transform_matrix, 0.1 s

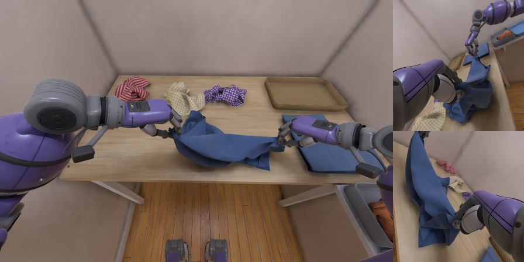R 390 -283 925, 16 13 -98, 75 63 21, 0, tips 18 45 122, 23 51 124, 6 53 125, -10 43 56. L 370 67 1002, 13 -28 -95, -39 87 -31, 0, tips 18 -44 122, 24 -57 125, 6 -54 124, -10 -43 56. Base. Head 0 54. Camera 155 0 1314, 58 0 -81, 0 -100 0
right matrix: -0.648 0.745 0.156 0.390 0.762 0.634 0.134 -0.283 0.001 0.206 -0.979 0.925; gripper: 0.000; thumb: 0.018 0.045 0.122; index: 0.023 0.051 0.124; middle: 0.006 0.053 0.125; ring: -0.010 0.043 0.056
left matrix: -0.912 -0.391 0.126 0.370 -0.410 0.866 -0.284 0.067 0.002 -0.311 -0.950 1.002; gripper: 0.000; thumb: 0.018 -0.044 0.122; index: 0.024 -0.057 0.125; middle: 0.006 -0.054 0.124; ring: -0.010 -0.043 0.056
base: 0.000 0.000 0.000
head: -0.001 0.949

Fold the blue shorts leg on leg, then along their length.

right gripper: 0.027; thumb: 0.015 0.022 0.124; index: 0.025 0.070 0.125; middle: 0.006 0.072 0.125; ring: -0.010 0.041 0.063
left matrix: -0.912 -0.390 0.125 0.370 -0.410 0.867 -0.284 0.067 0.002 -0.311 -0.950 1.002; thumb: 0.017 -0.059 0.115; index: 0.022 -0.048 0.121; middle: 0.006 -0.047 0.120; ring: -0.010 -0.042 0.056
